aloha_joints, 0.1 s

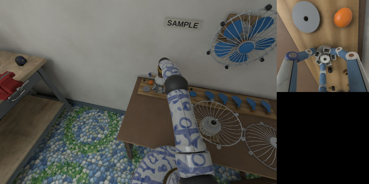R joints -18 72 -11 48 12 61 56, 673 153 787, 0 0 -100, 69 -72 0, 44, tips 0 -30 146, 26 15 146, -26 15 146. Torso joints 530. Base. Camera 14 168 1548, 61 14 -78, 23 -97 0
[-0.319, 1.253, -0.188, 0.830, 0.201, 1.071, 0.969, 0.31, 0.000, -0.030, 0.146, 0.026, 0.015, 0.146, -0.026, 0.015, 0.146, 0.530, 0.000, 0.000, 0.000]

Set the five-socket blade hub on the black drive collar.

[-0.319, 1.253, -0.188, 0.829, 0.201, 1.072, 0.969, 0.18, 0.000, -0.017, 0.141, 0.010, 0.005, 0.139, -0.010, 0.006, 0.139, 0.530, 0.000, 0.000, 0.000]
